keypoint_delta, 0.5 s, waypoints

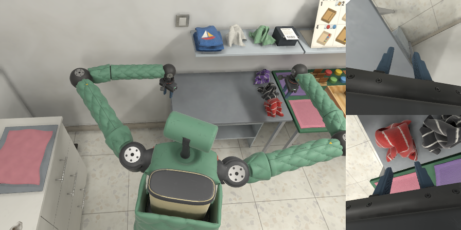R 784 1224 1138, 0 100 5, 0 -5 100, 47. L 7 1257 1139, 0 100 0, -79 -1 61, 40. Base. Camera 2120, 2 79 61, 100 -3 0

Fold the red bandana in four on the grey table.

R527520521473498509531501483 L500500500500500500500500500 B500500500
